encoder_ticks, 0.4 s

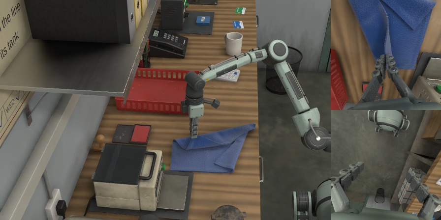R joints 148 4 -115 61 148 -105 52, 481 29 242, 0 0 -100, 0 100 0, 116. L joints 142 26 65 93 -134 -86 -19, 69 665 80, 2 1 -100, -95 -32 -3, 2. Torso joints 174. Camera -1293 550 1256, 78 13 -61, 14 -99 -3
3728,2092,744,2745,3733,856,2639,116,3662,2345,2782,3104,529,1072,1829,2,174

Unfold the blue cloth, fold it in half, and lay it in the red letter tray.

3727,2092,744,2744,3733,855,2639,116,3594,2342,2829,3026,607,1009,2070,4,174
